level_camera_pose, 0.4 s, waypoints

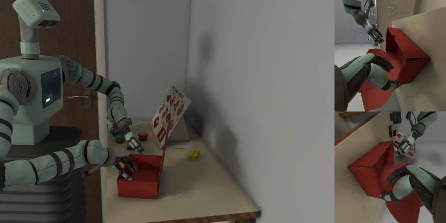R -111 511 916, 67 74 -2, 16 -11 98, 36, tips 13 15 104, 18 64 105, 3 63 105. L -103 512 1145, 67 74 -2, -10 11 99, 36, tips 12 -15 104, 18 -63 105, 3 -64 105. Base. Camera 610, 1 28 96, 100 -3 0
R472628479567574498516489598036t500500500i500500500m500500500 L474628536567574498490511599036t500500500i500500500m500500500 B500500500

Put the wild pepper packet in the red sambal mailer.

R467619474544589488556483581036m500501501 L472619541545589508453516587036t499500500
